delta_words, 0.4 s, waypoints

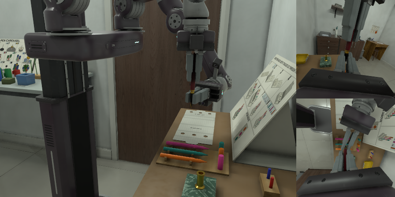R 126 134 652, 1 100 1, 100 -1 -8, 12. L 127 196 654, -60 0 -80, -80 0 60, 11. Camera 1170, 0 29 96, 100 0 0

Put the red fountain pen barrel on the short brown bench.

R up 2 tipnear 1 ccw 48 close 11 L right 0 tipaway 0 close 11
